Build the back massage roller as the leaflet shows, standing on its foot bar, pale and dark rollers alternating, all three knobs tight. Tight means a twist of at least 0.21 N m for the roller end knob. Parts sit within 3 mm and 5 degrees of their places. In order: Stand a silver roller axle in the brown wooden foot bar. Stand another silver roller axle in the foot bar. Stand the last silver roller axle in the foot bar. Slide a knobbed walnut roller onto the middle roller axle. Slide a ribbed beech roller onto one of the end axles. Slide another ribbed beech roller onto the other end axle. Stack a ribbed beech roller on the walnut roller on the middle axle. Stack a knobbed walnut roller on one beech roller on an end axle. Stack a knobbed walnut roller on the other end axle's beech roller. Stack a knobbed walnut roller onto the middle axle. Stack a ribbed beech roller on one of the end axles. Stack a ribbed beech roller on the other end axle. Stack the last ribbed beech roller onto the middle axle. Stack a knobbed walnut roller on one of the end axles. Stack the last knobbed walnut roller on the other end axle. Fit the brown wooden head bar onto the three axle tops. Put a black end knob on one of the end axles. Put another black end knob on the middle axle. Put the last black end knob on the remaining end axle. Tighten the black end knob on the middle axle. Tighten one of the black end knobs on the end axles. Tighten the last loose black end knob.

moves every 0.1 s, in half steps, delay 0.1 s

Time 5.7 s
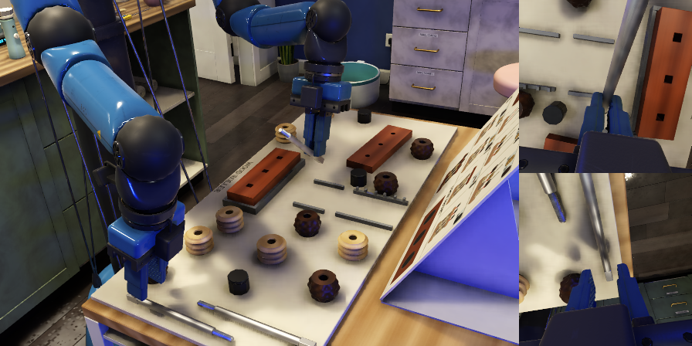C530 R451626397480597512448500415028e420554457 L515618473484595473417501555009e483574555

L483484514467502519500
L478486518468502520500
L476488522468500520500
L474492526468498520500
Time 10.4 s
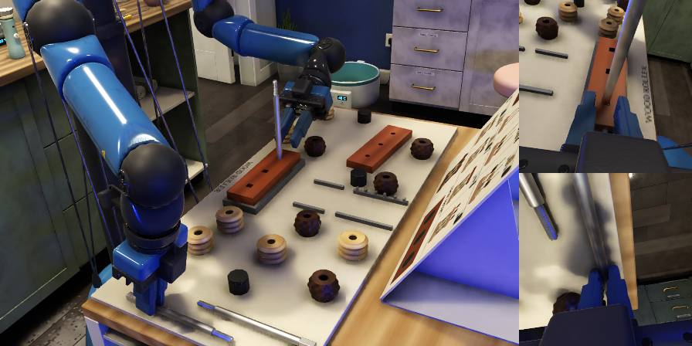C530 R450634397480597512448500415009e422550453 L503621492455545423413500550024e466583585

L547486501515478497500
L547496491519474499500
R500498500 L545502488522472499500
R500488500 L547508486520472498500
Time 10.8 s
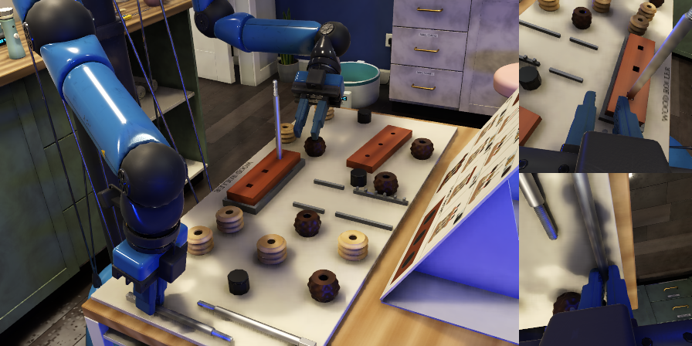C530 R450634397480597512448500415009e422550453 L513619493468554422407496536024e467582585

R501474502 L545512488518476497500
R507460500497500500500 L535510490513482498500
R517450500493500497500 L523506494508486497500
R538450502485500493500 L510502497
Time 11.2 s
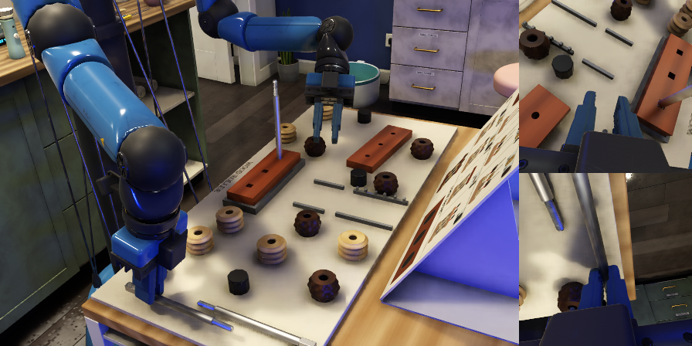C530 R452628397480597511448499415009e421553456 L523621489484566426402494517024e469582582

R557460508479500488500 L503500500
R573470509474500484500 L501500502
R583476510470500482500
R586478515469500480500
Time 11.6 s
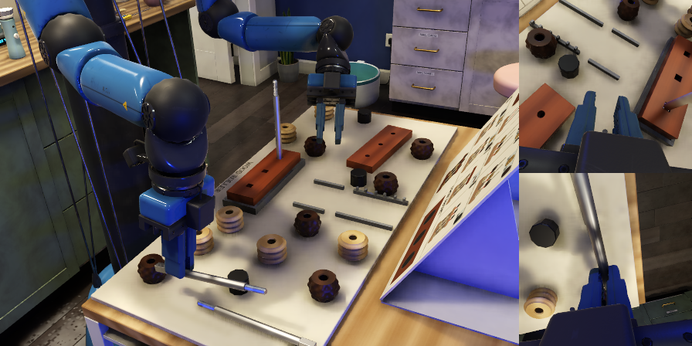C530 R465619398490599493447489416009e422559464 L524621489486566426401495515024e469582582

R583480524469500478500
R579480532471502476500
R573480541471502476500
R566480551473502475500
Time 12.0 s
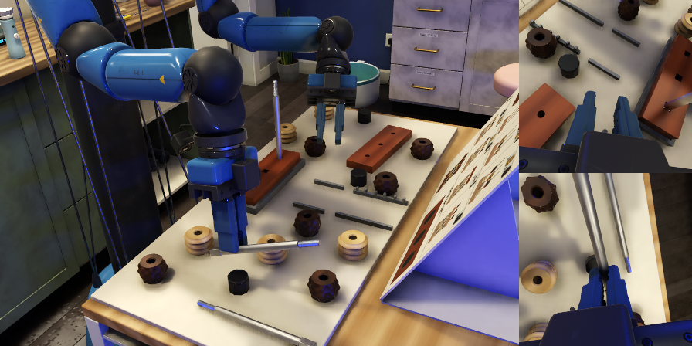C530 R484615403505595470443479420009e423565475 L524621489486566426401495515024e469582582

R557484560473502475500
R547488570474502474500
R537490579476502473500
R525494583476502473500
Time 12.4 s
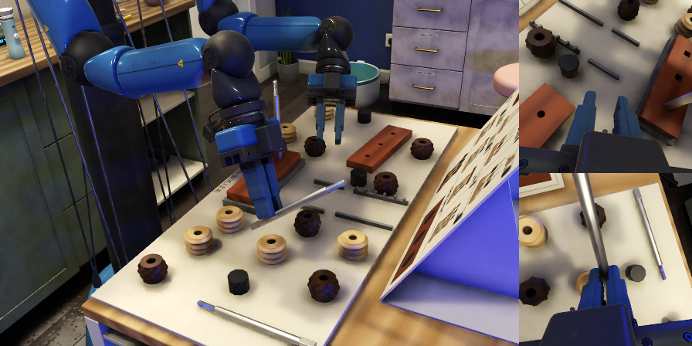C530 R496612418522585451437474426009e419573489 L524621489486566426401495515024e469582582

R518498583475500471500
R509500582476498470500
R500498583479498471500
R492498582481496470500
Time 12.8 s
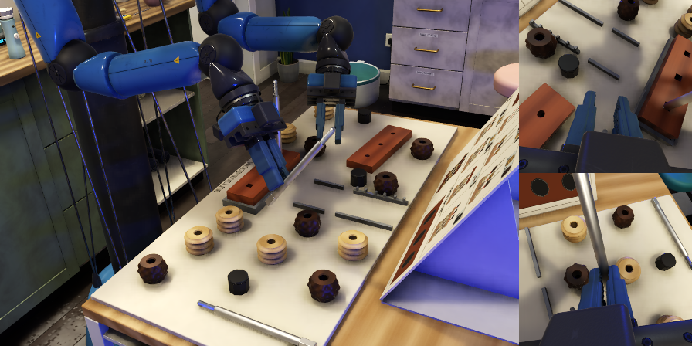C530 R499611436539567437432475431009e406580503 L524621489486566426401495515024e469582582

R485500579481492470500
R482502574484488470500
R479502571488484469500
R478506569491482470500
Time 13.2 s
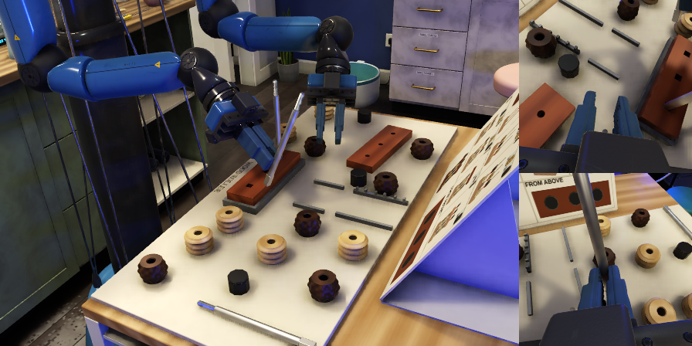C530 R496611454557547433431482430009e388583512 L524621489486566426401495515024e469582582

R480508568492480471500
R488506565497478472500
R491506560501478474500
R496508547502480479500
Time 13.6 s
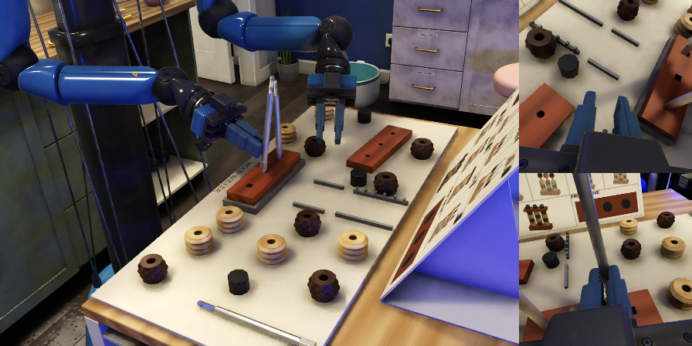C530 R493612469575530441440493420009e372582515 L524621489486566426401495515024e469582582

R502512533504484485500
R501512519504490492500
R500508507
R498506501
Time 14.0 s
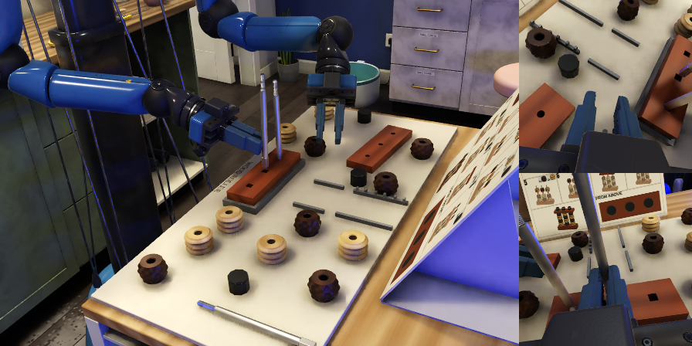C530 R493614475583524450448500414009e367581515 L524621489486566426401495515024e469582582

hold
R500498500
hold
R500498500499500498500
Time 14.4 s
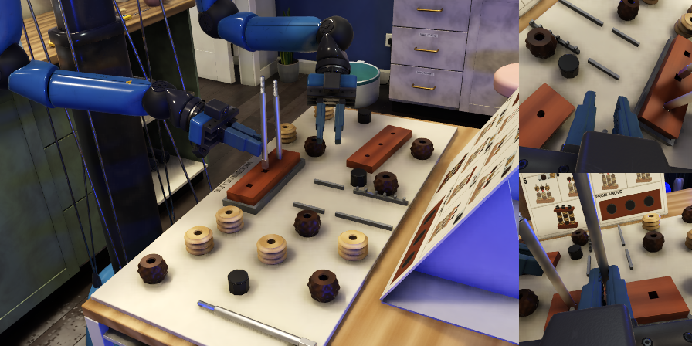C530 R493615475583524450449500414009e367581515 L524621489486566426401495515024e469582582

R498502501497500495500
R498504501495500493500
R498506501
R498506501499500496500
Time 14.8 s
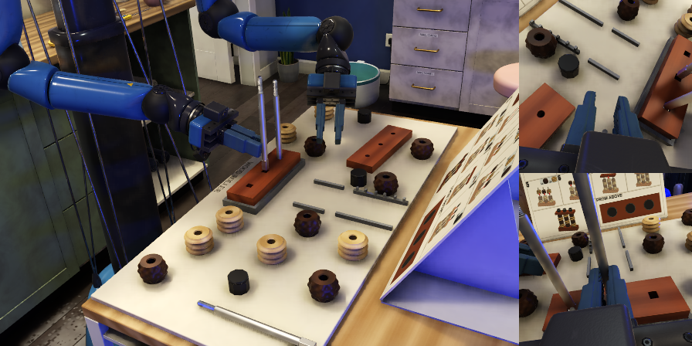C530 R492616476584521450449500414009e367581515 L524621489486566426401495515024e469582582

R498506501
R498508501500500500500
R498508501
R500510500
